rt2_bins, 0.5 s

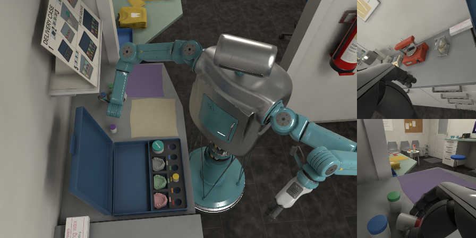R 300 -547 25, 4 -67 -74, -100 -6 0, 24, tips 15 27 124, 21 65 125, 4 68 125. L 329 416 419, 0 0 -100, -100 0 0, 96, tips 15 12 123, 21 -106 124, 4 -106 125. Base. Camera 827 399 1454, -40 -36 -84, -71 70 4

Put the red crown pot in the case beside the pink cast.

0 128 129 142 128 128 128 200 128 126 128 128 129 128 128 128 128 128 128 128 128 128 128 0 128 128 128 128 128 128 128 128 128 128 128 128
